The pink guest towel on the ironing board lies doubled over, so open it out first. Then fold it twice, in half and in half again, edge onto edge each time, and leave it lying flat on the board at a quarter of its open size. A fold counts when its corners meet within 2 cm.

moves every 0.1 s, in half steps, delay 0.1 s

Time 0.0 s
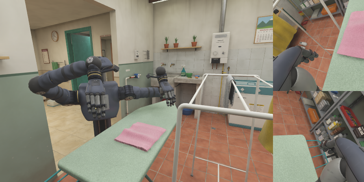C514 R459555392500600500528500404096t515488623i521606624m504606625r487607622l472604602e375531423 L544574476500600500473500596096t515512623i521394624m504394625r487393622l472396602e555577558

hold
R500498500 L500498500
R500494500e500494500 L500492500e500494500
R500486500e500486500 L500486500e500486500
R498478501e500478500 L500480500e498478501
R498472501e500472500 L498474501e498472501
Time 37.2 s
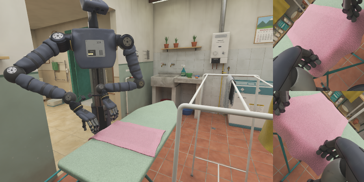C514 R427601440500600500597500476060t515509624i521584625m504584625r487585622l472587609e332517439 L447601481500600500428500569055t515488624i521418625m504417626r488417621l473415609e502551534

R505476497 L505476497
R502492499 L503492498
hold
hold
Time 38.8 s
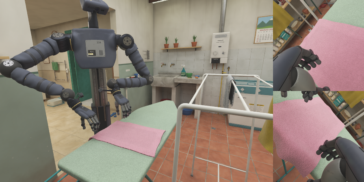C514 R430596433500600500599500485060t515509624i521584625m504584625r487585622l472587609e335510432 L474590461502600500438501578055t515488624i521418625m504417626r488417621l473415609e523542529

L566486419514530510500e565452456
L566486419515530512500e559450458
R498500501 L563488419514530510500e550454456
R496500498500496500500 L561492418511530509500e537458455
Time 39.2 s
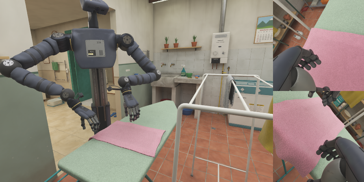C514 R430596432500600500599500484060t515509624i521584625m504584625r487585622l472587609e335510432 L488587444496599511457488590055t515488624i521418625m504417626r488417621l473415609e535532520

R494500494501492497500 L554500415506530506500e526468456
R493498490501488497500 L550508413501530502500
R492500488501486497500e510464476 L546514414498530501500
R493498486499484496500 L544516412496528501500
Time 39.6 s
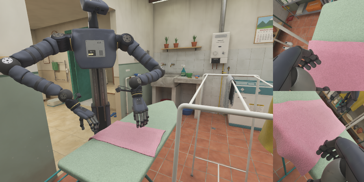C514 R428596431502600500600498492060t515509624i521584625m504584625r487585622l472587609e336505428 L499588425496599515478484596055t515488624i521418625m504417626r488417621l473415609e539526510

R491500487501484494500 L546518411494528499500
R491500487501484494500 L544518412494530499500
R491498487499484496500 L543516410494530499500
R490498485499484496500 L542516412493528500500
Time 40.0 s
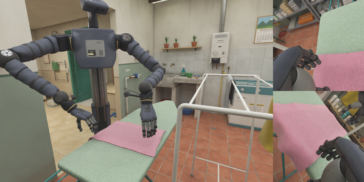C514 R427596428506600500600494504060t515509624i521584625m504584625r487585622l472587609e341495422 L509592406499599512499488599055t515488624i521418625m504417626r488417621l473415609e536524498

R491500487501484497500 L541518417494526499500
R491500487501486497500 L537516427494524499500
R493498490501490497500 L528512445497520499500
R496498493 L518508466497512499500
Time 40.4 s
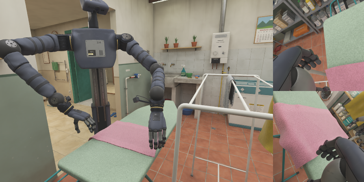C514 R425596425508600501599492514060t515509624i521584625m504584625r487585622l472587609e351486417 L517595390501600509517491598055t515488624i521418625m504417626r488417621l473415609e530521485

R497498499500496500500 L507502486497506499500
R498500501500498500500 L501500497
hold
hold
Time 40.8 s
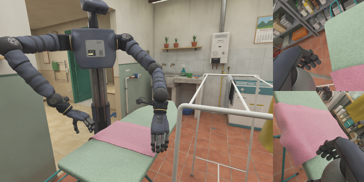C514 R425596425509600501598491516060t515509624i521584625m504584625r487585622l472587609e352485416 L518595388501600508519492598055t515488624i521418625m504417626r488417621l473415609e528521483

R500500500
hold
L502500511t500490500i500508500m500509500r500508500l500509500
L503502527500498500500t500486500i500512500m500513500r500512500l500512500
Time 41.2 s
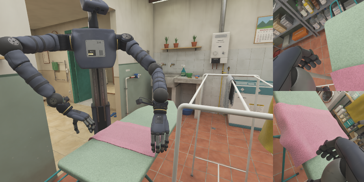C514 R425596425509600501598491516060t515509624i521584625m504584625r487585622l472587609e352485416 L518595389502600508519492598053t516487624i521419625m504419626r488419621l473417609e529521483

L508504550497496499500i500512500m500513499r500512500l500512500
L512504574496494501500t500489500i500512500m500513499r500512500l500512500e549500573
L514506589496494501500t500492500i500505500m500506500r500505500l500505500
L515506594496494501500t499497500i500505500m500505500r500505500l500505500
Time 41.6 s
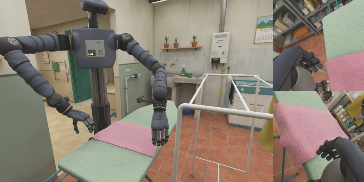C514 R425596425508600501598491516060t515509624i521584625m504584625r487585622l472587609e352484417 L520596403502600506515494599022t516472625i521434625m504435625r488433622l472432609e538521498

L512508593496494501500i500501500m501500500r500504500l500503500
L513506590497492502500t500493498i500505499m501503499
L513508590497492502500t500498500i500502500m500502500
L513508590496494501500t501492498i500504499m500502499
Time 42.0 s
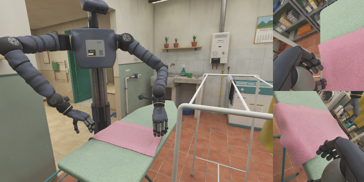C514 R425596425509600501598491516060t515509624i521584625m504584625r487585622l472587609e352485417 L523598422501600502510498599014t515467624i521438625m504437625r488437622l472435609e545520517

L514510585496496501500t500502501i500500501m500500501
L515514572498496501500
L515520555m500500501
L516524538500498500500
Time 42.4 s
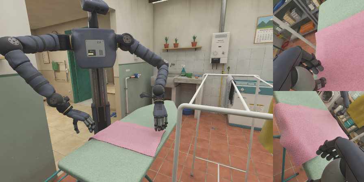C514 R425596425508600501598491516060t515509624i521584625m504584625r487585622l472587609e352485417 L526601438500600500507500600016t515468624i521438626m504437626r488437621l472435609e549516530

L513528523
L506528513
L502522506
L501516502
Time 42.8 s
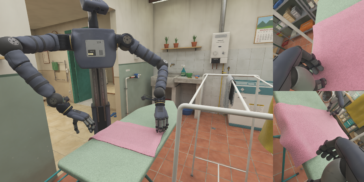C514 R425596425508600501598491516060t515509624i521584625m504584625r487585622l472587609e352485417 L528606441500600500507500600016t515469624i521438626m504438626r488437621l472435609e548517531

L500510500
hold
Li500499500m500499500
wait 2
L503506501
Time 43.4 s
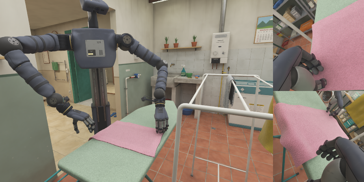C514 R425596425509600501598491516060t515509624i521584625m504584625r487585622l472587609e352485417 L528607441500600500507500600016t515469625i521438625m504438625r488437621l472435609e548518531

L508508497
L514508493t500499499m500498500
L524504489i499498500
L525496488
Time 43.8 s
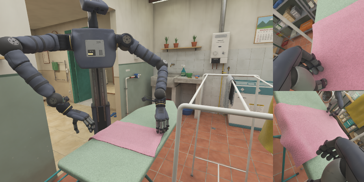C514 R424596425509600501598491516060t515509624i521584625m504584625r487585622l472587609e352485417 L530607440500600500507500600016t516469624i521439625m504438625r488437621l472435609e548517530

L517484489t498498500m499499501
L500468483t499497500i500501500r500505500l500505500
L488458475t501492498i500505499m500502499
L485460474500502500500t500501500i501500500m500501499r500499500l500499500
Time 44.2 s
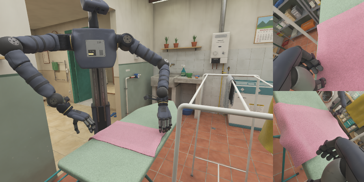C514 R425596425508600501598492516060t515509624i521584625m504584625r487585622l472587609e353484416 L531601436500600500507500600013t515466624i520439625m503437625r488441622l472439609e549515528

L487470480m501501500
L492484488m500500501
hold
hold
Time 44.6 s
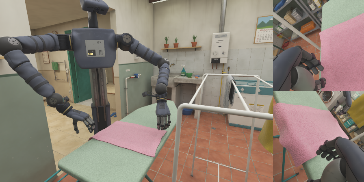C514 R425596425508600501598491516060t515509624i521584625m504584625r487585622l472587609e352485417 L529597433500600500508500600016t515468624i521437625m504438625r488437622l472435609e550514527

hold
hold
hold
hold
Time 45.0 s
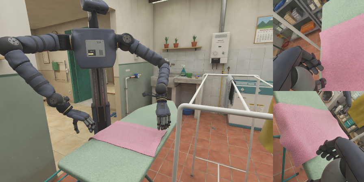C514 R425596425508600501598491516060t515509624i521584625m504584625r487585622l472587609e352485417 L529597433500600500508500600016t515468624i521437625m504438626r488437622l472435609e550514527

hold
hold
hold
R504502502501496494500t500498500i500502500m500503500r500503500l500503500 L490500482500504500500t500503500i500497500m500497499r500497500l500497500
R506506506504492488500t500492500i500508500m500508500r500508500l500507498 L480500460500508500500t500512500i500489500m500488499r500489500l500489500
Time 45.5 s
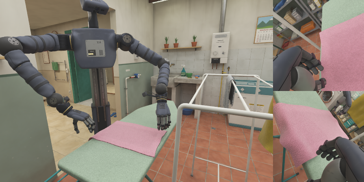C514 R425596425509600501598491516060t515509624i521584625m504584625r487585622l472587609e353485416 L529597433500600500508500600016t515468624i521437625m504438626r488437622l472435609e549515526

R510510508507486481500e514518500 L472500437500512500500t500520500i500481500m500485500r500486500l499483501
R514512510508484476500e509530503 L467500423500516500500m500483500r500488500l500484500
R515514512509482474500e509538506 L461500418500518500500r500489500l501490499e477514419
R516514513509482474500e508544509 L458498417500518500500l501496499
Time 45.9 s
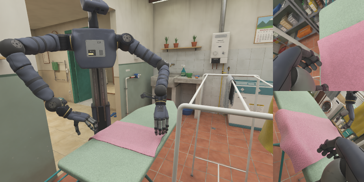C514 R428598427523597507594476525075t515502624i521592625m504592625r487592622l473590609e356490417 L523598419500600501518500598051t515487624i521419625m504421625r488423622l472418610e545518512

R516514513509482474500e508550512 L461498418498518501500
R515514512508482473500e507554514 L462500419498518501500
R514518510508484473500e508560519 L465504427499516498500
R512526507509486474500e511570527 L471510440499514498500
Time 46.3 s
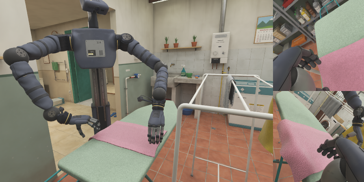C514 R432600430540590518583457535076t515501624i521592625m504592625r487592622l473590609e357501420 L514598402499600500531500595056t514489624i521418625m504417625r488417622l472415609e537521495

R504538502510492476500e510582537 L484520465
R496548501510498476500e514588546 L494528487
R496546505508500480500e515582548 L498530501
R501536509505500487500e515566543 L501526502
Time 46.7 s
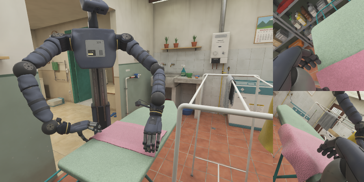C514 R433609431554580527572440535076t515501624i521592625m504592625r487592622l473590609e360519429 L511602395500600500535500594056t514489624i521418625m504417625r488417622l472415609e532523489

R510520515504500492500e506540530 L500522500
R516508520e496518515 L500518500
R517500518e493504504 L500514500
R512498514 L500510500
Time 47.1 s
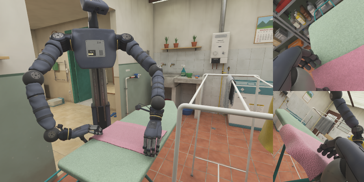C514 R435612434558576529569435533076t515501624i521592625m504592625r487592622l473590609e361524433 L511607395500600500535500594056t514489624i521418625m504417625r488417622l472415609e529524488

R506498508
R502500503
Lt501498501
hold
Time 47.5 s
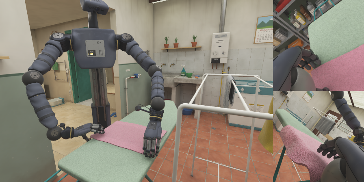C514 R436612436558577529569436533076t515501624i521592625m504592625r487592622l473590609e361524433 L511607395500600500535500594057t514490624i521418625m504417625r488417622l472415609e529524488

hold
Lt501498500
R497496499498500501500t500505500i500495500m500495500r500495500l499496500 Lt501495500i500505500m500505500r500505500l500505500
R492488503l499496500 L501504502
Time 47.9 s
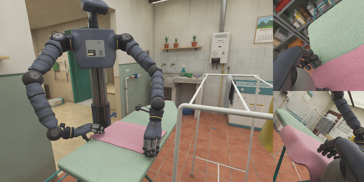C514 R436612436557577528569436534075t515502624i521591625m504591625r487592622l473589609e360524433 L511607395500600500535500594056t514489624i521419625m504418625r488418622l472416609e529524488

R488482503499500503500t500505500i500495500m500495500r500495500l499497500 L501502502i500505500r500505500l500505500
R488478503499500503500t500505500i500495500m500495500r500495500l499501499 Lt500495500i500505500m500504500r500505500l500505500
R490474500498500504500t500505500i500495500m500495500r500495500l499503498 Li500505500m500504500r500505500l500505500
R496474501i500495500m500495500r500495500l499505498 Lt500495500i500505500m500504500r500505500l500505500
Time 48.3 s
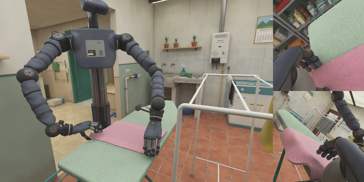C514 R434607437556578527570438534061t515508624i521584625m504584625r487585622l473583611e354519430 L511607395500600500535500594048t515488625i521426625m504424625r488425622l472423609e529524488

R502476496499500503500t500504500i500495500m500495500r500495500l499508498 Li500505500m500504500r500505500l500505500
R507482493499500503500t500504500i500495500m500495500r500495500 Lt501494500i500504500m500504500r500505500l500505500
R510486491499500503500t500504500i500495500m500495500r500495500 Li500505500m500504500r500505500l500505500
R509492492499500503500t500504500i500495500m500495500r500495500l500502499 Lt500493500i500505500m500504501r500505500l500505500
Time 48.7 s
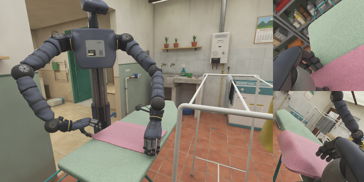C514 R435603436554580527572440535051t515513624i521578625m504578625r487579622l472590609e353515428 L512607395500600500535500594043t515488625i521431625m504429625r488431622l472429609e529524488

R507496493498500504500t500504500i500495500m500495500r500495500 Lt500498500i500505500m500504501r500505500l500505500
R504498495t500504500i500495500m500495500r500495500 Li500505500m500505500r500505500l500505500
R502502496498500504500t500504500i500495500m500495500r500495500 Li500505500m500506500r500505500l500505500
R499504496498500504500t500504500i500495500m500495500r500495500 Li500505500m500506500r500505500l500505500
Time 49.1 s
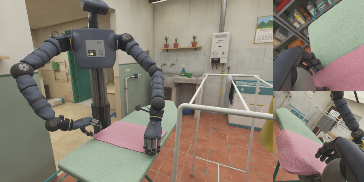C514 R435603434552581525573442536040t515517624i521572625m504572625r487573622l472590609e353514427 L511607395500600500535500594038t515488625i521436626m504434626r488437622l472436609e529524488

R499502498497500507500t500504500i500495500m500495500r500495500 Li500506500m500506500r500505500l500505500
R499502498497500507500t500504500i500495500m500495500r500495500 Li500506500m500506500r500505500l501505500
R499502498497500507500t500504500i500495500m500495500r500495500 Li500506500m500506500r500505500l501505500
R497504499497500507500t500504500i500495500m500495500r500495500 Li500507500m500506500r500505500l500505500
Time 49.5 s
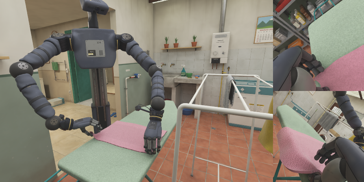C514 R435603434548584524576446537030t516522624i521566625m504566625r487567622l472590609e353512426 L511607395500600500535500594032t515488625i521442626m504441626r488443622l473442609e529524488

R497502499497500507500t499504500i500495500m500495500r500495500 Li500507499m500507499r500506500l500505500
R498502497497500507500t499504500i500495500m500495500r500495500 Li500508499m500507499r500506500l500505500
R498502497496500508500t500505500i500495500m500495500r500495500 Li499507498m500507499r500506500l500505500
R499502498496500508500t500505500i500495500m500495500r500495500 Li499506499m500506500r500505500l500505500
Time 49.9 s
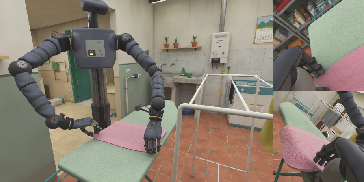C514 R434604434544587522578451538019t515526625i521560625m504560625r488561622l472590609e353510425 L511607395500600500535500594024t515488625i521449626m504448626r488450622l472448609e529524488

R497502499497500507500t500505500i500495500m500495500r500495500 Lt500491500i499502500m500501500
R497502499497500507500t500505500i500494500m500495500r500495500e496498501 Lt501485499i500503499m500501499
R498502497497500507500t500504500i500494500m500495500r500495500e494498502 Lt501481498i500505498m501502498
R498504497497500507500t500505500i500494500m500495500r500495500e499496498 Lt501482498i500506498m501504499
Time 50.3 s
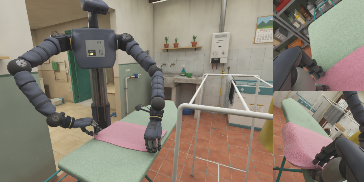C514 R434604433539590520581456539007t515532625i521554626m504554625r488554622l472590609e352509425 L512607395500600500535500594012t515480625i521456623m504450625r488453622l472451609e529524488

R498502497496500505500t500505500i500494499m500495500r500495500e501492494 Lt500486498m501505499
R498502497497500507500t500505500i500494499m500495500r500495500 Lt500489498m500504499
R496502498497500507500t500506500m500495500r500495500 Lt500490498
R499502498496500508500t500507499
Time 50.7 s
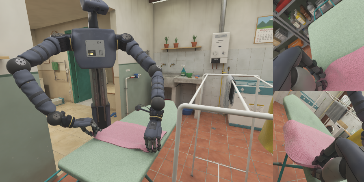C514 R433605433535592518583461540001t515533626i521550625m504549626r487549622l472590609e353507423 L511607395500600500535500594003t516473624i521457623m504453625r488453622l472451609e529524488

R499500498496500508500t500508498i500496499m500498499l500498501
R499500498497500507500t501513496i499493498m501496498
R500500500498500504500t501515495i499492497
Rt501514496l501500500
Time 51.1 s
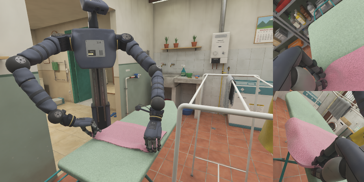C514 R432605433531594515584466541000t515534626i521549625m504548626r487547622l472589609e354505422 L511607395500600500535500594003t516473624i521456623m504453625r488453622l472451609e529524488

Rm500496498l500501500
hold
Rl500501500
hold
R500498500 L501500502
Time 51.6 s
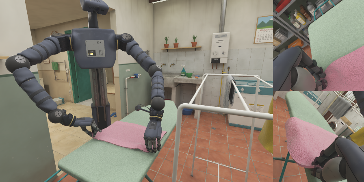C514 R432605433531594515584466541000t515534626i521549625m504548626r487547622l472590609e354505422 L511607395500600500535500594003t516473624i521456623m504453625r488453622l472451609e529524488

R500492500 L501494502
R502482499 L500484500
R500470500 L500472500
R500472500 L500472500
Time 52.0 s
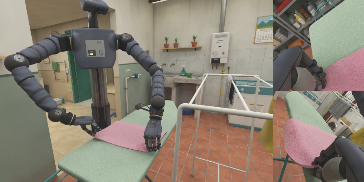C514 R433601433531594515585466541000t515534626i521549625m504548626r488546622l472590609e352502421 L511604395500600500535500594000t516469623i521455624m504455624r488453622l472451609e531523489

Lt500494499
hold
hold
L500500500
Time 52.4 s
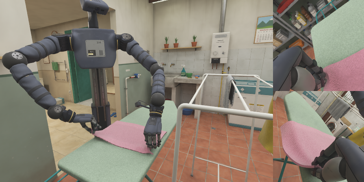C514 R433600433531594515584466541000t515534626i521549625m504548626r487546622l472590609e352501421 L511602395500600500535500594000t515466623i521456624m504455624r488453622l472451609e532522489

Li499501499m500498500r500498500l500499500
Li499499500m500496500r500496500l500496500
Li500498500r500496500
L500496500t500504500i501490502m500489502r499489501l499491501
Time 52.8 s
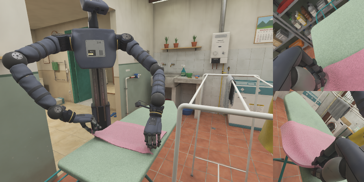C514 R433600433531594515584466541000t515534626i521549625m504548626r487546622l472590609e352501421 L511602395500600500535500594000t515465623i520454624m504452624r488450622l472448609e532522489

L502492499t500516502i501474504m500480503r499477502l497479502
L503488498t500524502i500470502m500470502r499467500l500471500
L503486498t500521501i500472500m500478500r501475499l501476499
L502484499i500483498m500485499r501487498l502486499
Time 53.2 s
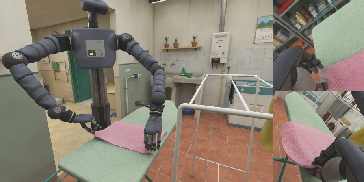C514 R433600432531594515584466541000t515534626i521549625m504548626r487546622l472590609e352501421 L512600395500600500535500594046t515486625i521425627m504425626r487420623l471421610e533522490

L500486500i500491499m500491499r501495499l501492499
L498490501l501496499
L495492503m500496500
L493494504
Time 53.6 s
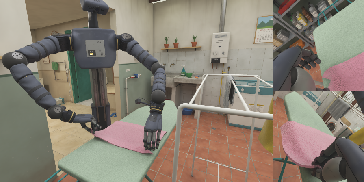C514 R433600433531594515584466541000t515534626i521549625m504548626r487546622l472590609e352501421 L511597395500600500535500594060t515491624i521416626m504416625r488415622l472414609e534521490

L493498504
L493498504
L495496503
L495496503
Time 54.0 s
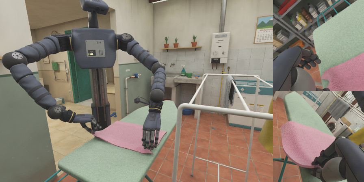C514 R433600433531594515584466541000t515534626i521549625m504548626r487546622l472590609e352501421 L510596396500600500535500594060t515491624i521416626m504416625r488415622l472414609e535521491

hold
hold
hold
L509508506508502497500
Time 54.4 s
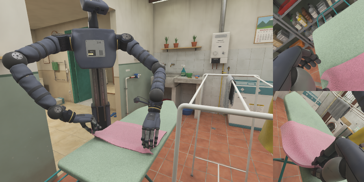C514 R433600433531594515584466541000t515534626i521549625m504548626r487546622l472590609e352501421 L510596396500600500535500594060t515491624i521416626m504416625r488415622l472414609e535521491

L518516512515502494500
L523520516520502494500
L523524516520502494500
L517526510514500495500
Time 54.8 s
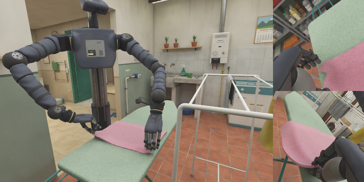C514 R433600432531594515584466541000t515534626i521549625m504548626r487546622l472590609e352501421 L514600400504599513536487592060t515491624i521416626m504416625r488415622l472413609e534520488

L508524504508500497500
L499522498
L496516493
L495510489
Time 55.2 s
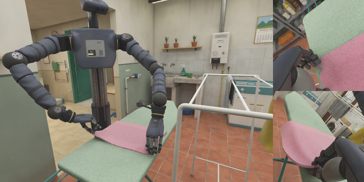C514 R433600433531594515584466541000t515534626i521549625m504548626r487546622l472590609e352501421 L515605400505599516536483592060t515491624i521416626m504416625r488415622l472413609e530521485

L493502483
L492496481
L492492484497500499500
L487486492489500502500
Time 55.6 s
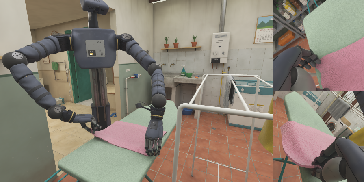C514 R433600432531594515584466541000t515534626i521549625m504548626r487546622l472590609e352501421 L513605396506599515536484592060t515491624i521416626m504416625r488415622l472413609e528521483

L481482501485500506500
R499498503 L475486510481500508500
L473490511480500509500e521506534
L483496507487500506500
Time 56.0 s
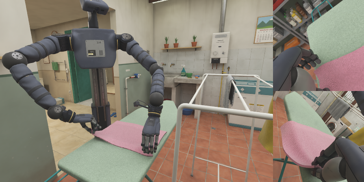C514 R433600433531594515584466541000t515534626i521549625m504548626r487546622l472590609e352501421 L508602397501600502536498593060t515491624i521416626m504416625r488415622l472413609e532522489

R499500498 L494500502
hold
hold
hold
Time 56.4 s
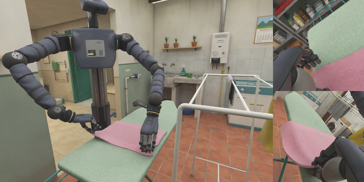C514 R433600432531594515584466541000t515534626i521549625m504548626r487546622l472590609e352501421 L508602397500600501536500593060t515491624i521416626m504416625r488415622l472413609e533522490

L497506499497502499500
L495514496
L495520496500504500500
L495522496
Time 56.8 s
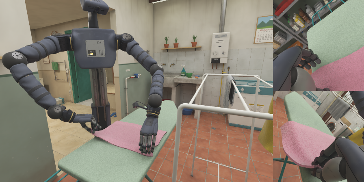C514 R433600433531594515584466541000t515534626i521549625m504548626r487546622l472590609e352501421 L507604396500600500538500593060t515491624i521416626m504416625r488415622l472413609e531524489

L496520498
L497514499
L500508500
L501504502
